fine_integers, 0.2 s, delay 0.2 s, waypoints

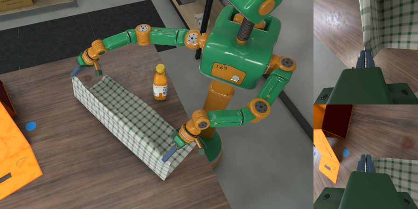R 346 -678 187, 35 -60 -72, -78 24 -58, 3. L 530 -98 184, 52 -31 -80, -76 25 -59, 2. Camera 797 -2 1043, -47 -23 -85, -44 90 0
34592,-67845,18656,15167,-24580,11711,274,53018,-9800,18425,-15678,22604,-8422,241

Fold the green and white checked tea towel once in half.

31139,-66746,17431,16080,-24427,9568,511,49757,-8716,17210,-16545,23331,-6752,226
